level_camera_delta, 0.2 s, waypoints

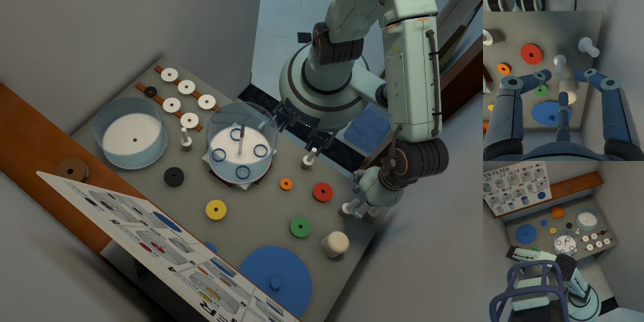R 346 779 256, 0 100 0, 38 0 -92, 42, tips 0 -30 147, 24 14 147, -24 14 147. Base. Camera 916, 5 91 42, 100 -6 0

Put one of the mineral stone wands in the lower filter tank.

R500501500500500500474t500506497i489494495m511494495 B500500500
